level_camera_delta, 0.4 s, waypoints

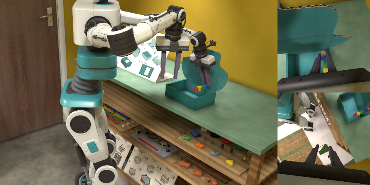R 146 462 1250, -1 100 9, 100 0 10, 43. L 383 606 1549, 31 94 15, 61 -7 -79, 20. Base. Camera 722, 2 40 92, 100 -4 0

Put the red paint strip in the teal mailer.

L502569499500500500490 B500500500
